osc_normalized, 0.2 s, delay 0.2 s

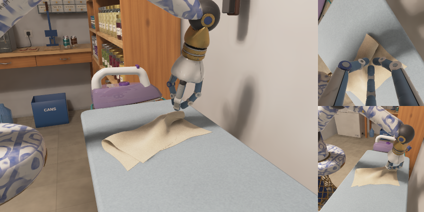R 594 46 947, -13 30 -94, 37 -87 -33, 11, tips 0 -14 146, 11 7 146, -11 7 146. Camera 313 -623 1195, 30 90 -33, 95 -32 -3

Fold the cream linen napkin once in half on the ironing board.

[-0.047, -0.043, -0.059, 0.047, 0.024, 0.193, 0.92, 0.000, 0.020, -0.004, -0.018, -0.008, -0.004, 0.020, -0.013, -0.007]
